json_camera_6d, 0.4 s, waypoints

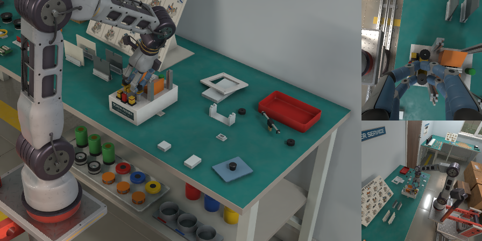R -146 -119 1800, -34 62 71, 54 -49 69, 0, tips 18 -7 143, 18 3 141, -18 17 146, -18 -17 146. Base. Camera 1100, 2 -80 -59
{"arm": {"position": [-0.146, -0.119, 1.800], "rotation": [-0.771, -0.614, 0.171, 0.541, -0.488, 0.685], "gripper": 0.000, "thumb": [0.018, -0.007, 0.143], "index": [0.018, 0.003, 0.141], "middle": [-0.018, 0.017, 0.146], "ring": [-0.018, -0.017, 0.146]}, "base": [0.000, 0.000, 0.000]}

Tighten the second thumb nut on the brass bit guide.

{"arm": {"position": [-0.145, -0.119, 1.800], "rotation": [-0.710, -0.661, 0.241, 0.633, -0.450, 0.630], "gripper": 0.000, "thumb": [0.018, 0.005, 0.136], "index": [0.018, -0.012, 0.132], "middle": [-0.018, -0.014, 0.130], "ring": [-0.018, 0.014, 0.130]}, "base": [0.000, 0.000, 0.000]}
